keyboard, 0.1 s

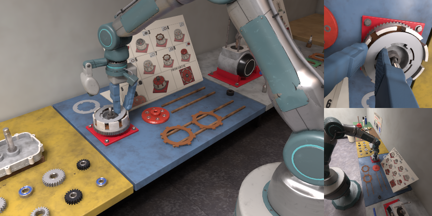R -136 509 819, -2 100 -2, -86 -2 -51, 18. Base. Camera 584, 1 52 85, 100 -1 0

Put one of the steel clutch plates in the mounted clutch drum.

> x8
